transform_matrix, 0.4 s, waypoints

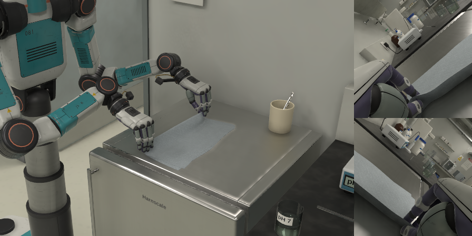R 424 94 29, 34 0 -94, 94 0 34, 0, tips 16 35 122, 22 49 119, 4 47 123, -12 48 119, -28 50 106. L 425 386 34, 34 0 -94, -94 0 -34, 0, tips 18 -47 120, 23 -60 122, 3 -49 124, -13 -48 119, -28 -50 106. Camera 1245 -867 758, -53 72 -45, 80 60 1
right matrix: -0.001 0.941 0.337 0.424 1.000 0.001 0.000 0.094 0.000 0.337 -0.941 0.029; gripper: 0.000; thumb: 0.016 0.035 0.122; index: 0.022 0.049 0.119; middle: 0.004 0.047 0.123; ring: -0.012 0.048 0.119; little: -0.028 0.050 0.106
left matrix: -0.003 -0.942 0.337 0.425 -1.000 0.002 -0.003 0.386 0.002 -0.337 -0.942 0.034; gripper: 0.000; thumb: 0.018 -0.047 0.120; index: 0.023 -0.060 0.122; middle: 0.003 -0.049 0.124; ring: -0.013 -0.048 0.119; little: -0.028 -0.050 0.106

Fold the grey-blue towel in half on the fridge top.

right matrix: 0.000 0.942 0.336 0.425 1.000 0.000 -0.002 0.093 -0.002 0.336 -0.942 0.028; thumb: 0.020 0.067 0.105; index: 0.019 0.033 0.111; middle: 0.005 0.039 0.118; little: -0.027 0.051 0.106
left matrix: -0.003 -0.943 0.331 0.423 -1.000 0.003 -0.001 0.387 0.000 -0.331 -0.944 0.030; gripper: 0.001; thumb: 0.020 -0.074 0.104; index: 0.020 -0.042 0.116; middle: 0.005 -0.037 0.118; ring: -0.013 -0.049 0.119; little: -0.028 -0.050 0.107
